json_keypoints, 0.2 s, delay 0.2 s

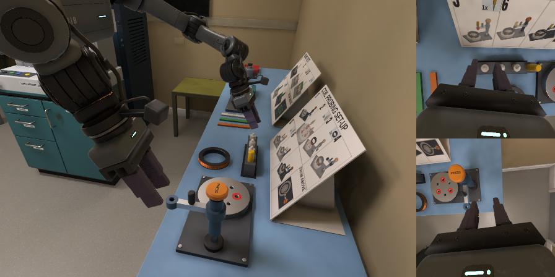R 428 -381 241, 44 5 -90, 10 -99 0, 35. L 586 153 119, 49 -8 -87, -17 -99 0, 36. Base. Camera 569 -659 532, -16 84 -52, 98 21 3
{"right": {"points": [375.3, -386.8, 348.9, 424.8, -354.0, 241.2, 430.3, -408.2, 240.9]}, "left": {"points": [526.6, 162.7, 223.5, 581.0, 125.2, 119.5, 590.3, 180.3, 119.5]}, "base": [0.0, 0.0, 0.000]}

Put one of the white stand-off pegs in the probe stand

{"right": {"points": [375.2, -386.8, 349.1, 424.7, -353.9, 241.4, 430.2, -408.2, 241.2]}, "left": {"points": [528.9, 160.0, 192.1, 583.7, 121.5, 88.7, 593.5, 176.6, 88.5]}}
